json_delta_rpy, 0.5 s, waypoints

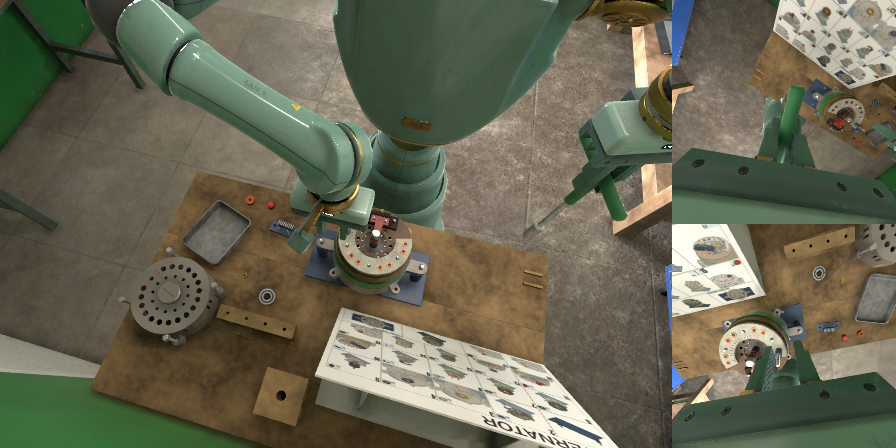R 435 -92 997, 0 0 -100, 1 -100 0, 28. L 359 219 1171, 0 0 -100, 34 -94 0, 14. Base. Camera 675 -20 1574, -40 -11 -91, -28 96 0

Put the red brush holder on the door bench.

{"right": {"position": {"x": -53.8, "y": 67.0, "z": -13.0}, "rotation": {"roll": 0.1, "pitch": 0.3, "yaw": 0.0}}, "left": {"position": {"x": 0.1, "y": 0.0, "z": 0.5}, "grip": 0.00}, "base": {"forward": 0.0, "left": -0.1, "turn_left": 0.0}}
